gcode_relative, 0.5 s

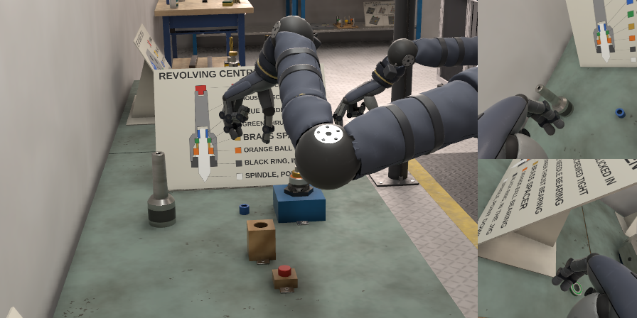R 514 -301 93, -1 0 -100, 98 21 -1, 62, tips 15 8 124, 24 85 125, 7 86 125, -10 40 66, -21 39 59. L 539 219 218, 0 -1 -100, -99 11 0, 53, tips 15 -12 125, 24 -81 126, 6 -81 125, -10 -40 66, -21 -39 60. Base. Camera -118 1423 609, 47 -83 -31, -87 -49 -3

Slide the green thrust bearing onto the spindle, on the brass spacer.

T1 G91 G1 X99.6 Y-46.1 Z-19.6 A0.0 B0.0 C0.0 S62.0
